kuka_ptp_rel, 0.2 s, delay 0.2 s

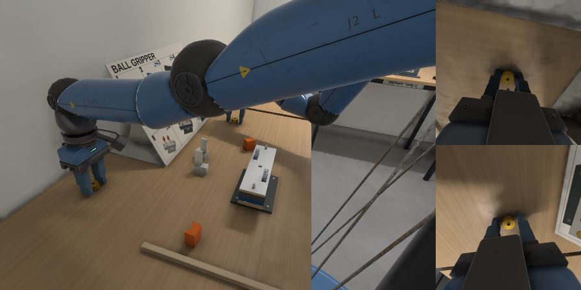R joints 25 13 97 0 -110 -115, 469 -398 14, 0 0 -100, 100 -1 0, 40. L joints -10 55 24 0 -79 9, 696 109 13, 0 0 -100, -2 -100 0, 34. Torso joints 642. Base. Camera 292 459 426, 23 -82 -52, -95 -30 6

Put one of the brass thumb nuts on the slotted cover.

R: GRIP(28.1)
L: PTP_REL {A1 0.00, A2 0.14, A3 -0.30, A4 -0.01, A5 0.12, A6 0.00}
L: GRIP(24.6)
